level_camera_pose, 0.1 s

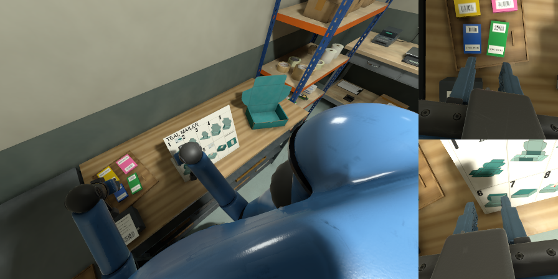R -118 636 364, -26 86 43, 86 0 51, 36. L -404 635 217, -26 87 43, 86 0 51, 36. Base. Camera 872, 0 81 59, 100 0 0
R470659341474586543586500551036 L399659304474587543586500551036 B500500500

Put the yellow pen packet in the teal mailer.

R471659341474586543586500551036 B497520502
